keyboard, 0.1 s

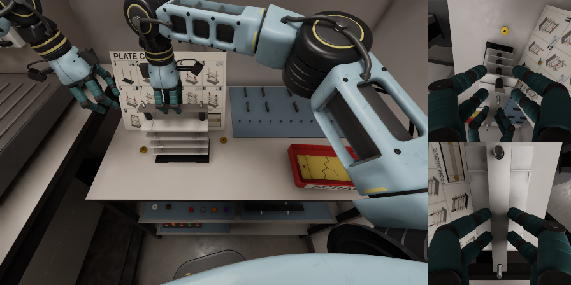R -118 338 383, 0 100 0, 0 0 -100, 19, tips 19 -18 130, 19 17 130, -19 17 131, -19 -18 130. L -279 306 366, 25 97 6, -23 0 97, 32, tips 18 24 131, 19 -24 131, -19 -24 131, -19 24 131. Base. Camera 576, 0 80 60, 100 0 0

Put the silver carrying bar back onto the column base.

R> z4 thumb 0 -2 0 index 0 2 0 middle 0 3 0 ring 0 -2 0
